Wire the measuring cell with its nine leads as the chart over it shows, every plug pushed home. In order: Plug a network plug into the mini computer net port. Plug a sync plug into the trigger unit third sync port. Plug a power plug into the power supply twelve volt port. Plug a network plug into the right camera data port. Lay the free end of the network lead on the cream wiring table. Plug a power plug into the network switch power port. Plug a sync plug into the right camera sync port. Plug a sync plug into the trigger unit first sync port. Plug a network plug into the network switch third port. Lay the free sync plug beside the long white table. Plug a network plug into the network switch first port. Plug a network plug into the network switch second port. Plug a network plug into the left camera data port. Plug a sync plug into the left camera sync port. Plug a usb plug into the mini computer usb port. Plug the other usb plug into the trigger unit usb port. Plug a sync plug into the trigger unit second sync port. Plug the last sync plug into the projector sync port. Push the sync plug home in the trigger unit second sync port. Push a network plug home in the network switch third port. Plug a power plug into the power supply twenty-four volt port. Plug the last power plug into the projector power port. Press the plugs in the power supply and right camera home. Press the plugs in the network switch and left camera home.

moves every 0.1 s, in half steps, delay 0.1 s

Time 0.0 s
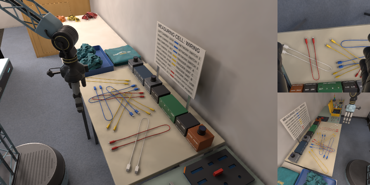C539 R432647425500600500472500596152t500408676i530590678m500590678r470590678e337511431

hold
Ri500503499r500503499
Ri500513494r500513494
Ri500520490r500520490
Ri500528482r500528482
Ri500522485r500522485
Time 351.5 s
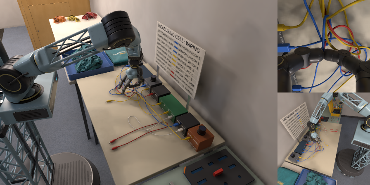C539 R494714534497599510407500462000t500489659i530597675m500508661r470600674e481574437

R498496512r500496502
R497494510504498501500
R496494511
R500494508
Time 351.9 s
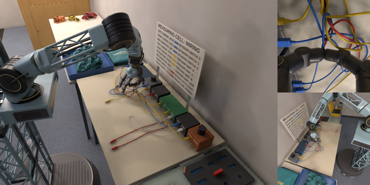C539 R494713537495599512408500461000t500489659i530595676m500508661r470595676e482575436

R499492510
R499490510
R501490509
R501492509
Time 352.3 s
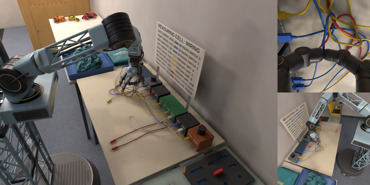C539 R493711539494599513408500461000t500489659i530595676m500508661r470595676e482575437

R501492509
R499490510
R500490508
R500492508
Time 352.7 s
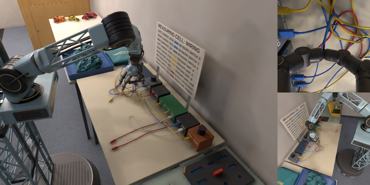C539 R494709540494599513408500461000t500489659i530595676m500508661r470595676e481575438

R501492509
R500490508
R500490506
R500490506
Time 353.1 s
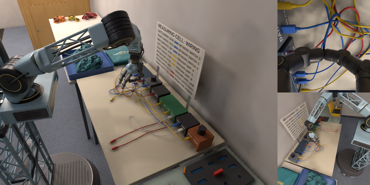C539 R494708542494599513408500461000t500489659i530595676m500508661r470595677e481574439

R501490504e501502498
R501488504
R501488503
R501488503
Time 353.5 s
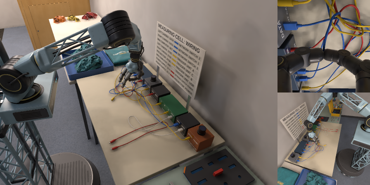C539 R494706543494599513408500461000t500489659i530595676m500508661r470595677e481574439

R501488503
R502488501
R502486501
R499490502
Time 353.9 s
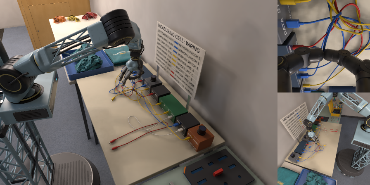C539 R494703544494599513408500461000t500488659i530595676m500508661r470595677e480573439

hold
hold
hold
hold
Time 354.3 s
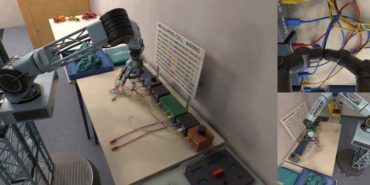C539 R494702544494599513408500461000t500488659i530595676m500508661r470595677e480572439

R501494498
R501490498
R501482498
R500476500
